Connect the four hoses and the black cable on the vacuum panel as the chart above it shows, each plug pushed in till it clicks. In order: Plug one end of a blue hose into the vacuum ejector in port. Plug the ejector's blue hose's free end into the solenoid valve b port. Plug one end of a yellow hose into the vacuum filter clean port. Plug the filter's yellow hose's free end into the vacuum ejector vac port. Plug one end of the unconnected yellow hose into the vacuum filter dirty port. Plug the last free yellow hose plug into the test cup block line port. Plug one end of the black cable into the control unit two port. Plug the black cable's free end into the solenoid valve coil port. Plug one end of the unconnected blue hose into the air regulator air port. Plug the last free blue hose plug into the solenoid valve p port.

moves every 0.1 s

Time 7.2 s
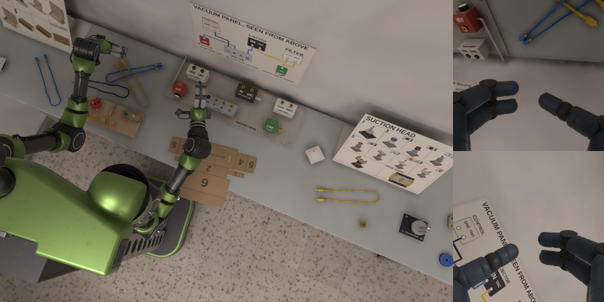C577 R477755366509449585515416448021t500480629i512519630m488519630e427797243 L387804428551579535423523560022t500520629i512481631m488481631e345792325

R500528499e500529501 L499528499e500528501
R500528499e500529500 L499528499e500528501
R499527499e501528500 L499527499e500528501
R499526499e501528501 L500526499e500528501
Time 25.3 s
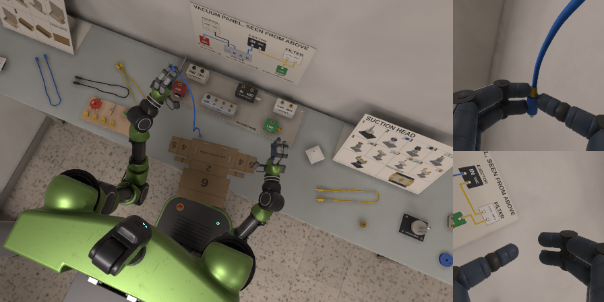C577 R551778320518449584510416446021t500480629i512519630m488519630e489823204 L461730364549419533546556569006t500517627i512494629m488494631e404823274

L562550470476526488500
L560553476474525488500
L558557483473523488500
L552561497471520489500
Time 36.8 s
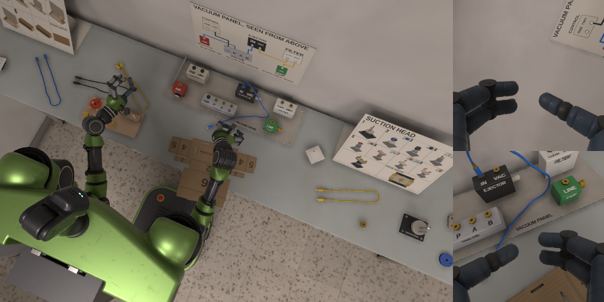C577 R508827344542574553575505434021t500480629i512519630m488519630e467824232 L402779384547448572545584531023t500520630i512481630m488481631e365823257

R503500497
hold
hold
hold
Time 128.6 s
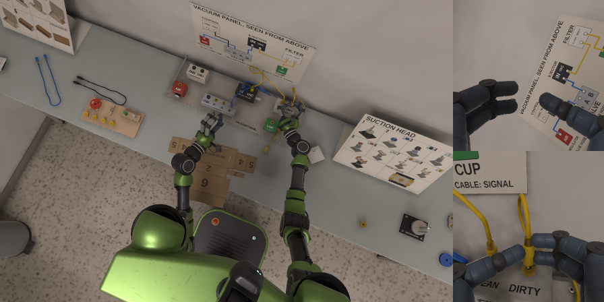C577 R578837381522505597597493479006t500488627i512511630m488511630e568813240 L493778345547449572544584531023t500520630i512480631m488481631e456823218

hold
hold
hold
hold
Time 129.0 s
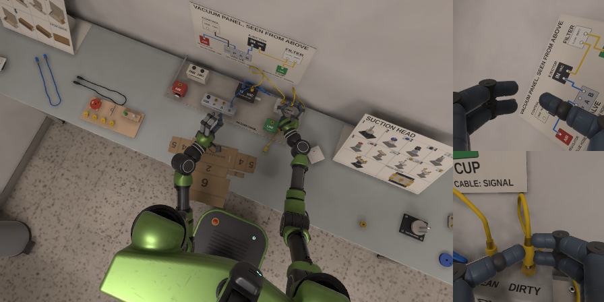C577 R578837381522505597597493479006t500488627i512511630m488511630e568813240 L493778345547449572544584531023t500520630i512480631m488481631e456823218

R500504498t500512493i500490495m500488494
R500507497t500516489i500486492m500485491
R500510497
R500512497t500516489m500485491
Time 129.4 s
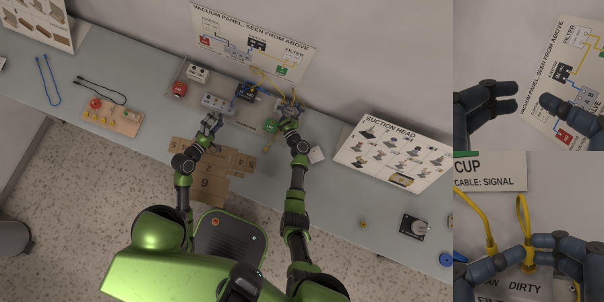C577 R578838381522505597597493478004t500489626i512511629m488511630e568812240 L493778344547449572544584531023t500520630i512480631m488481631e456823218

R500514497
R500516496
hold
hold
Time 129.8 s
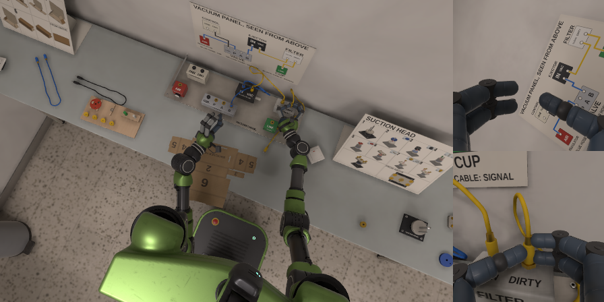C577 R578839380522504597597493478004t500490626i512511630m488511631e568812241 L493778344547449572544584531023t500520630i512480631m488481631e456823218

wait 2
R501508498
R501506498
R501503499
R501501499t500514490
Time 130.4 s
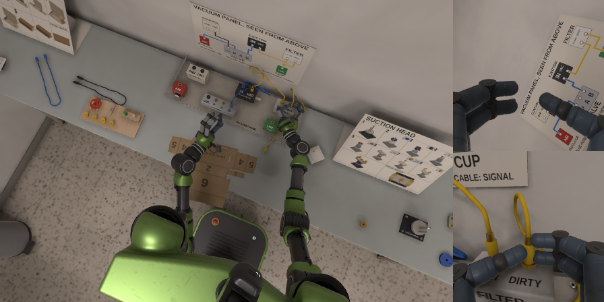C577 R578839380522505597597493479004t500490626i512511630m488511631e568812241 L493778344547449572544584531023t500520630i512480631m488481631e456823218

Rt500509494i500491494m500489493
Rt500499501i500501499m500500498
Rt500491504i500507501m500507500
Rt500490504i500508501m500508500
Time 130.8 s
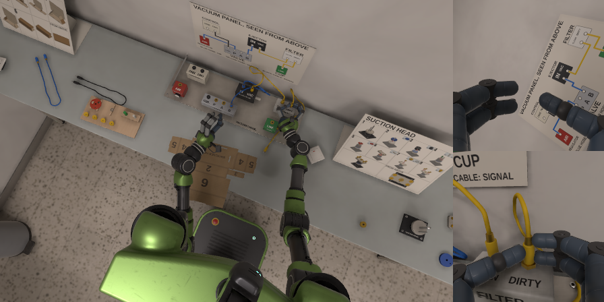C577 R578839380522506597597493479009t500487627i512513630m488513630e568813240 L493778345547449572544584531023t500520630i512480631m488481631e456823218

Rt500490503i500508501m500508500
Rt500496501i500504500m500504500
Ri500501500m500501500
R499498497t500501500m500499500
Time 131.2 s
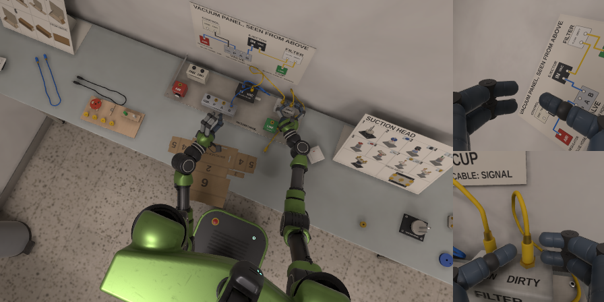C577 R578840380522506597597493478024t500479630i512520630m488520630e568813240 L494778345547449572544584531023t500520630i512480631m488481631e456823218

R498495492
R497491484
R495484475
R493477466
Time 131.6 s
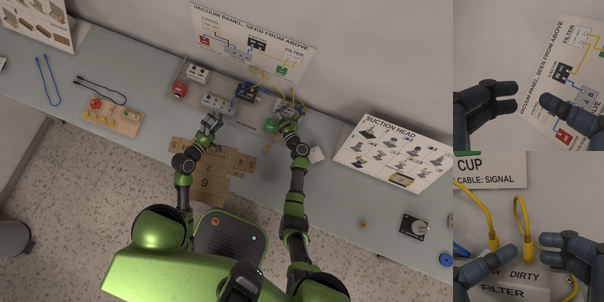C577 R578838378522506597597493479023t500480630i512520630m488519630e567815235 L494778345547449572544584531023t500520630i512480631m488481631e456823218

R490473456
R489472448
R488476446
R489481450
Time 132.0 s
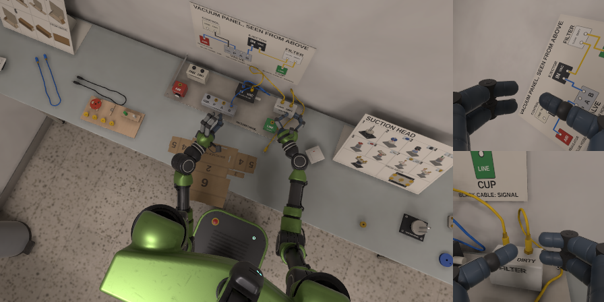C577 R574830362522506597597493479022t500480630i512520630m488519630e564821219 L493778345547449572544584531023t500520630i512480631m488481631e456823218

R492488465
R496493480
hold
hold
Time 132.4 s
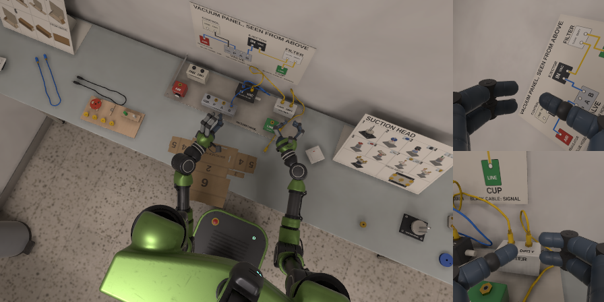C577 R572827354522506597597493479022t500480630i512519630m488519630e562823211 L494778345547449572544584531023t500520630i512480631m488481631e456823218

hold
hold
R497503496496499503500
R494507493490497506500
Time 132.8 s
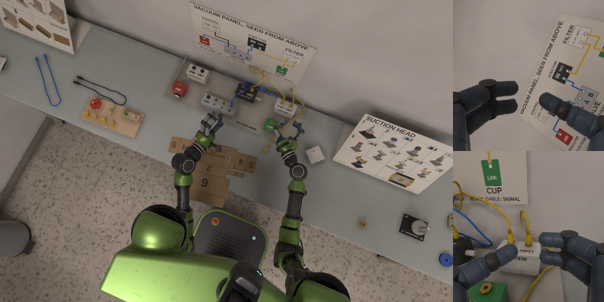C577 R572827353522506597598494479022t500480630i512519630m488519630e562823210 L494778345547449572544584531023t500520630i512480631m488481631e456823218

R490511490483496511500
R488514488478496514500
R486516486473497515500
R485517484470498516500
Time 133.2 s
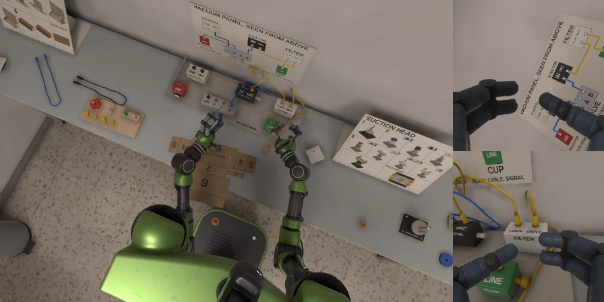C577 R569832350515529595599503483022t500480630i512519630m488519630e562823210 L494778345547449572544584531023t500520630i512480631m488481631e456823218

R484517483468500516500
R483517482466502515500
R482516481464504514500
R481515481463505514500
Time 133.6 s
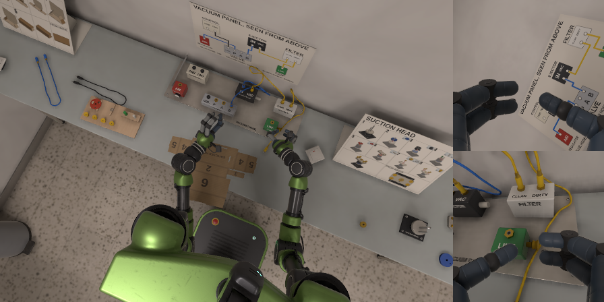C577 R563838345508562578597513480022t500480630i512519630m488519630e562822214 L494778345547449572544584531023t500520630i512480631m488481631e456823218

R481514480462507513500
R481513480462509512500
R480512479462510510500
R480511479462511509500
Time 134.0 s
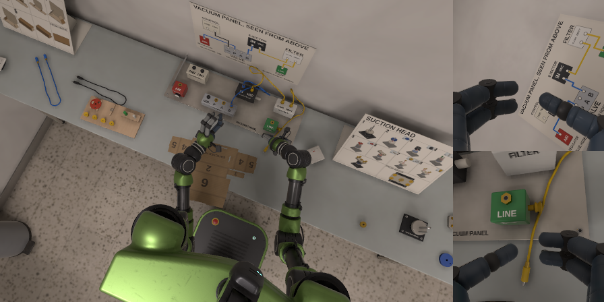C577 R557843338503588547593515466022t500480630i512519630m488519630e562820224 L494778345547449572544584531023t500520630i512480631m488481631e456823218

R480511478462512508500
R481510478463512507500
R484508481469510505500
R487505485476508503500
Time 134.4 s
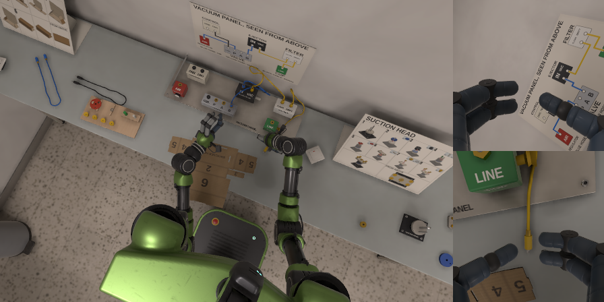C577 R551847331499600509587505451022t500480630i512519630m488519630e562816234 L494778345547449572544584531023t500520630i512480631m488481631e456823218

R492502490485505502500
hold
hold
hold
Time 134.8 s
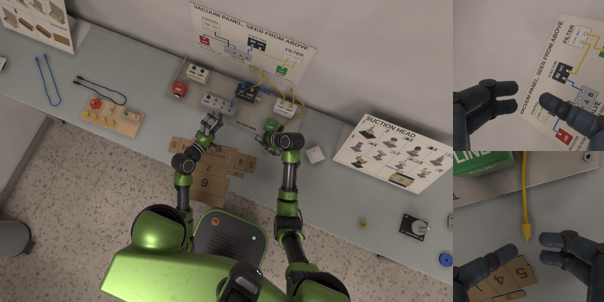C577 R549848328497600496585500447022t500480630i512519630m488519630e561814238 L493778345547449572544584531023t500520630i512480631m488481631e456823218

hold
R500508501500501500500
R500517502
R501524503500502500500
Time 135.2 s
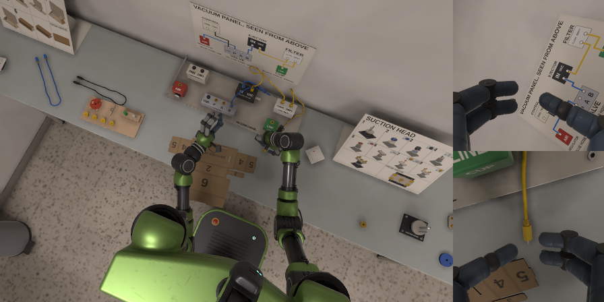C577 R549851329497600495584500446022t500480630i512519630m488519630e561814238 L493778345547449572544584531023t500520630i512480631m488481631e456823218

R501526503
R501525502501502500500
R500523501t500504500i500496500m500496500
R500519499t500505500i500495500m500495500
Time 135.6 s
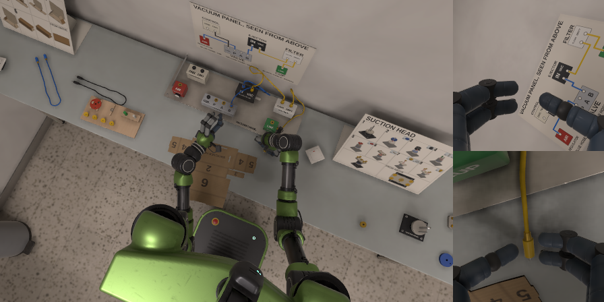C577 R549859330497600496583500444019t500482630i512518630m488517630e561815237 L494778345547449572544584531023t500520630i512480631m488481631e456823218

R500515498t500505500i500495500
R500509498t500505500i500495500m500495500
Rt500505500i500495500m500495500
Ri500495500m500495500
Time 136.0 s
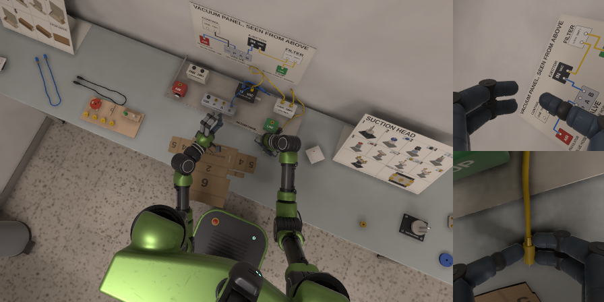C577 R548861330497600497583501444008t500487629i512512631m488512631e561815236 L493778344547449572544584531023t500520630i512480631m488481631e456823218

Rt500499501i500499500m500499500
Rt500502498i500498498m500497498
Rt500506496i500495497m500495496
Rt500509495i500494497m500493496
hold
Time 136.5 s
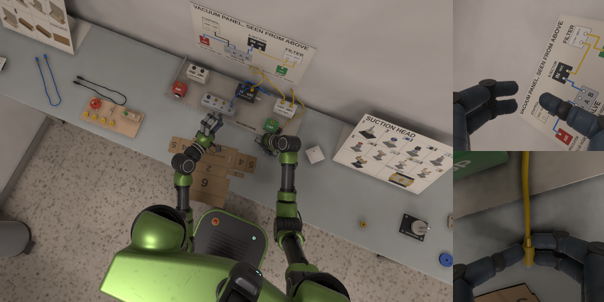C577 R549861330497600497583501444006t500488627i512511629m488512629e561815236 L493778345547449572544584531023t500520630i512480631m488481631e456823218

R501503497
R504496496t500507497
R508490496500499500500
R512484499506498500500
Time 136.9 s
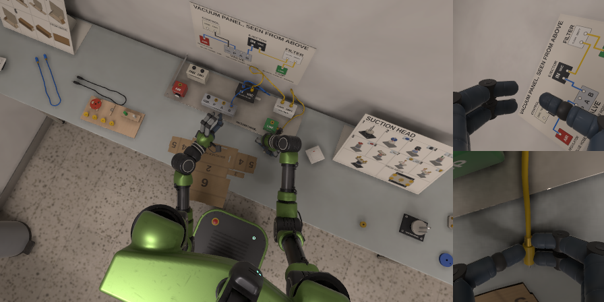C577 R550861329497600496583500444006t500488627i512511630m488512630e561815236 L493778345547449572544584531023t500520630i512480631m488481631e456823218

R514480504514495499500
R517478508524493499500
R519475511531491498500
R521472513536490497500
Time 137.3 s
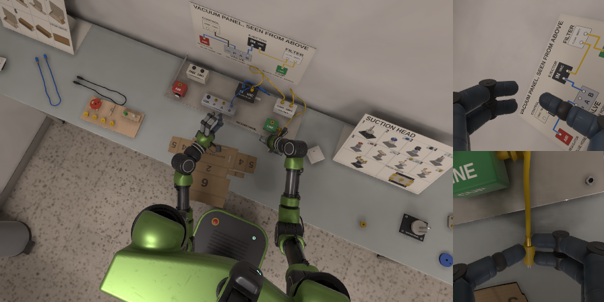C577 R554854332497599517587510451006t500488627i512511630m488512630e563818230 L493778345547449572544584531023t500520630i512480631m488481631e456823218

R523470514538490496500
R523469513539491494500
R523468513540493493500
R521467512540494492500
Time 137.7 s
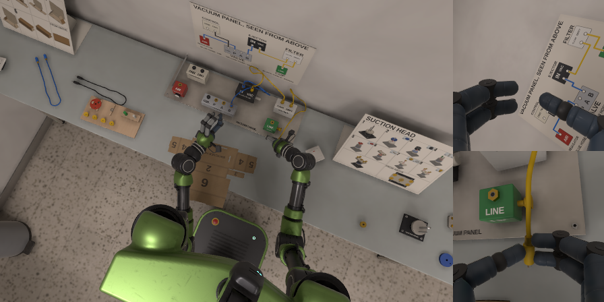C577 R561845338499584555592523468006t500488627i512511630m488512630e563821219 L494778345547449572544584531023t500520630i512480631m488481631e456823218

R519467511539496491500
R517467510539497490500
R514467510538498489500
R506470510537499487500
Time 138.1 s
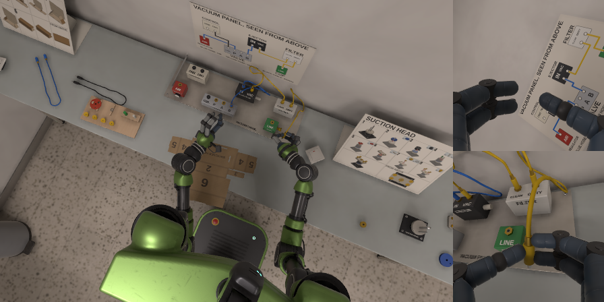C577 R567834342502554584595524482006t500489627i512511630m488512630e563823209 L494778345547449572544584531023t500520630i512480631m488481631e456823218

R494475511535499486500
R477485513531499484500
R463497517527499483500
R464515528521500481500
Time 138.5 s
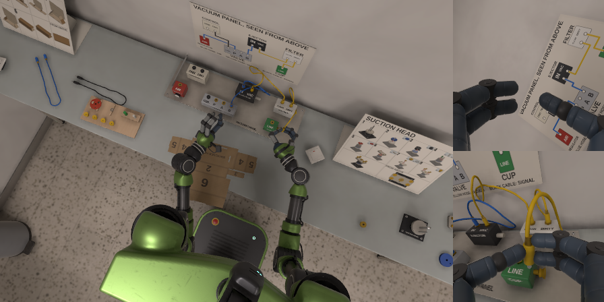C577 R563827347507521598599513490006t500489627i512511630m488512630e561824206 L494778345547449572544584531023t500520630i512480631m488481631e456823218

R473529538515502481500
R486534539508503484500t500507497i500493496m500493496
R494529532504503488500
R499518519
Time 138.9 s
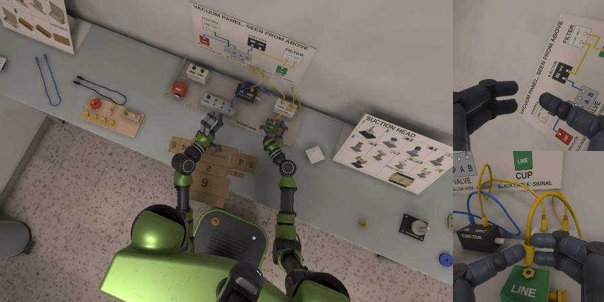C577 R556836359512506599599496488006t500489628i512511630m488512630e561822216 L494778345547449572544584531023t500520630i512480631m488481631e456823218

R500509509500501496500
hold
R500500500
hold
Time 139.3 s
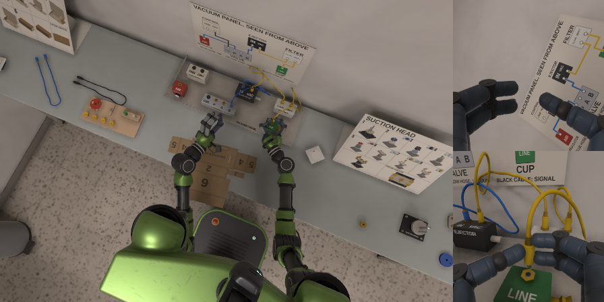C577 R556838361513506599599493487006t500489628i512511630m488512630e561822218 L493778345547449572544584531023t500520630i512480631m488481631e456823218

hold
R499502500
R498505500
R498507499
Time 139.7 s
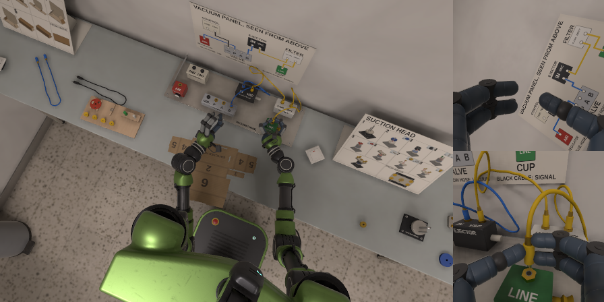C577 R556839361513506599599493487006t500489628i512511630m488512630e561821219 L494778345547449572544584531023t500520630i512480631m488481631e456823218

R499507499
R500507499
R500506499
R500505499
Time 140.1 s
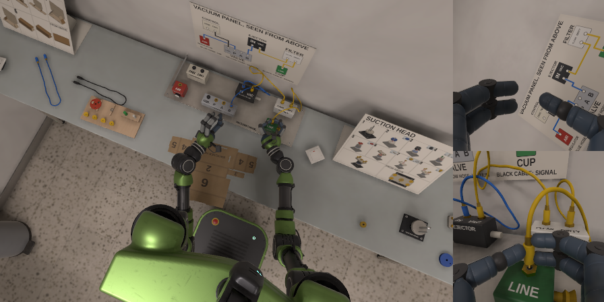C577 R556842361513506599599493487006t500489628i512511630m488512630e561821219 L494778345547449572544584531023t500520630i512480631m488481631e456823218

R500504499
hold
hold
hold
R500504498t500509495i500491496m500491496
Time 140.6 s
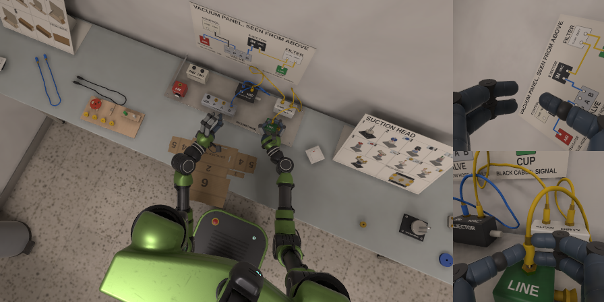C577 R556842361513506599599493487006t500489628i512511630m488512630e561821219 L494778345547449572544584531023t500520630i512480631m488481631e456823218

R500507497t500515489i500487492m500486492
R500510497t500516488i500486491m500485491
R500512496t500516489i500485491
R500514496
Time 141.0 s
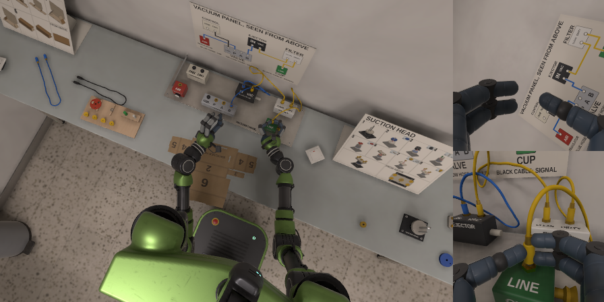C577 R556843361513505599599493487004t500490627i512511630m488511630e561821220 L493778344547449572544584531023t500520630i512480631m488481631e456823218

R500515496m500485491
R500515496t500516489i500486492m500485492
hold
hold
hold
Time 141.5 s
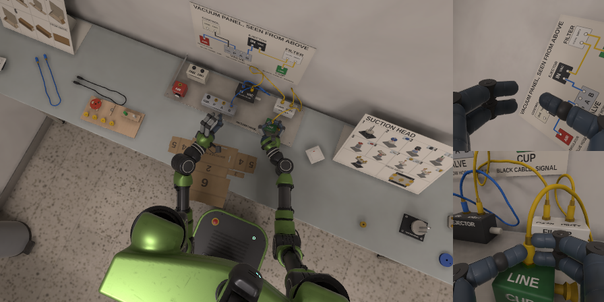C577 R556844361513505599599493487004t500490627i512511630m488511630e561821220 L493778344547449572544584531023t500520630i512480631m488481631e456823218

R500509498
R500506498
R500504499
R500502499t500512492i500489494m500489494
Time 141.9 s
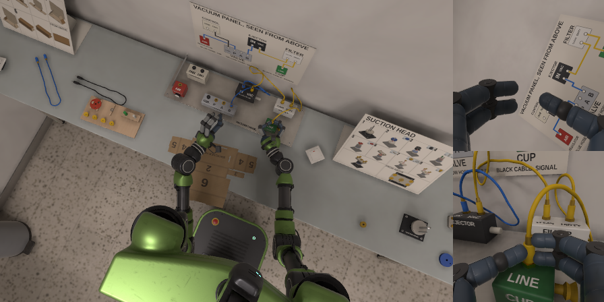C577 R556844361513506599599493487004t500490627i512511630m488511630e561821220 L493778344547449572544584531023t500520630i512480631m488481631e456823218

R500501499t500504497i500496498m500496498
Rt500499500i500501500m500501500
Rt500498500i500502500m500502500
Rt500497500i500503500m500503500
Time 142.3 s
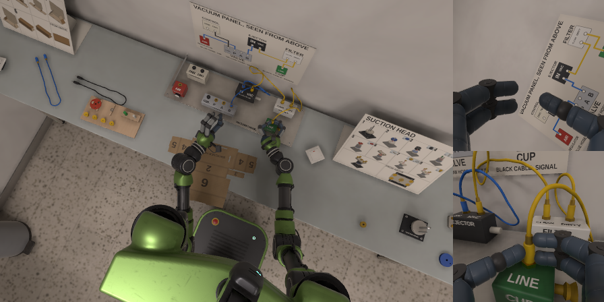C577 R556844361513506599599493487008t500488627i512513630m488513630e561821219 L494778345547449572544584531023t500520630i512480631m488481631e456823218

Rt500496500i500504500m500504500
Rt500493501i500506500m500506500
Rt500495502i500504500m500506500
Rt500496502m500503500
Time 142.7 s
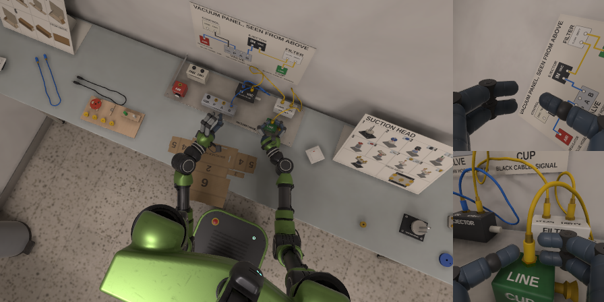C577 R556845361513506599599493487020t500482628i512519630m488519630e561821219 L494778345547449572544584531023t500520630i512480631m488481631e456823218

hold
R500498498m500499500
R499496492
R498492484
R497485474
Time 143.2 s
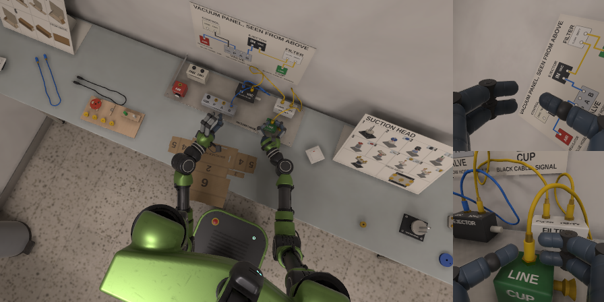C577 R555844359513506599599493487021t500480629i512519630m488519630e560822217 L494778345547449572544584531023t500520630i512480631m488481631e456823218

R496477466
R495473455
R494472447
R493476445501500500500
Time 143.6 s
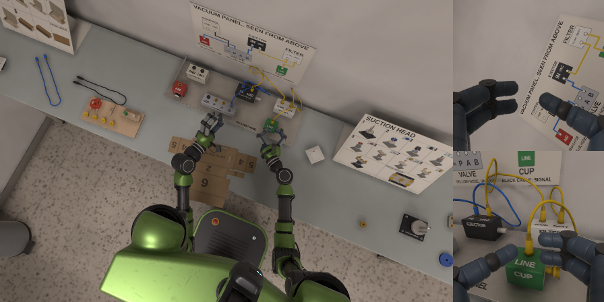C577 R554837347513507599599493487021t500480629i512519630m488519630e560824204 L494778345547449572544584531023t500520630i512480631m488481631e456823218

R494481450
R495488465
hold
R499497492
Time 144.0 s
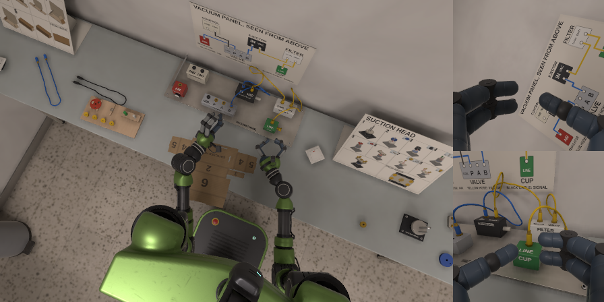C577 R552832334513506599599493487021t500480629i512519630m488519630e559824191 L494778344547449572544584531023t500520630i512480631m488481631e456823218

hold
hold
hold
hold
B500503500
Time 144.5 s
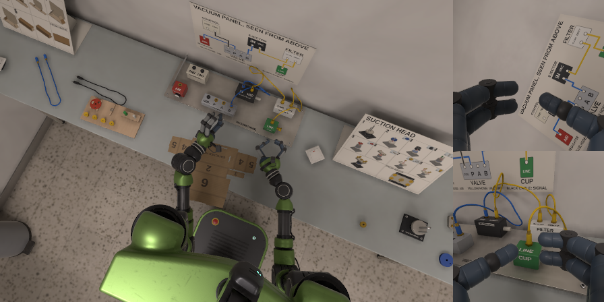C577 R552832334513506599599493487021t500480629i512519630m488519630e559824190 L494778345547449572544584531023t500520630i512480631m488481631e456823218

B500507500
B500513500
B500518500
B500523500
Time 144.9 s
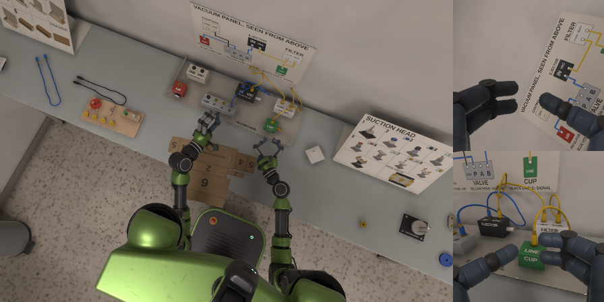C577 R548832335513506599599493487021t500480629i512519630m488519630e554824192 L490778346547449572544584531023t500520630i512480631m488481631e452823220

B500528500
B500533500
B500538500
B500542500
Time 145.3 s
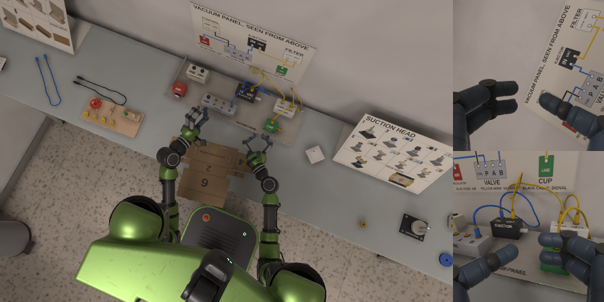C577 R537832340513506599599493487021t500480629i512519630m488519630e542824197 L479778351547449572544584531023t500520630i512480631m488481631e439823225

B500547500
B500551500
B500554500
B500558500
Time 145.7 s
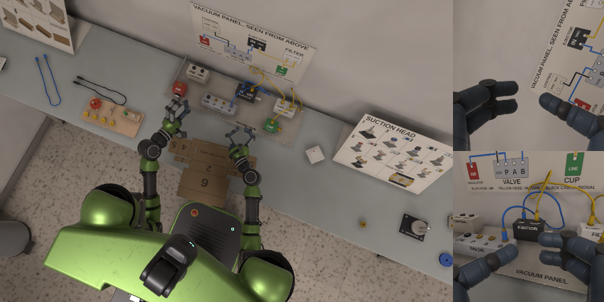C577 R516832349513506599599493487021t500480629i512519630m488519630e522824205 L457778360547449572544584531023t500520630i512480631m488481631e419823233

B500561500
B501564500
B501566500
B500569499
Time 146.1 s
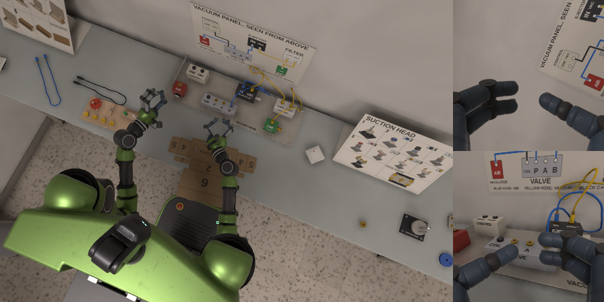C577 R491832359513506599599493487021t500480629i512519630m488519630e497824216 L432778370547449572544584531023t500520630i512480631m488481631e395823244

B500571499
B500572500
B500573500
B500574500
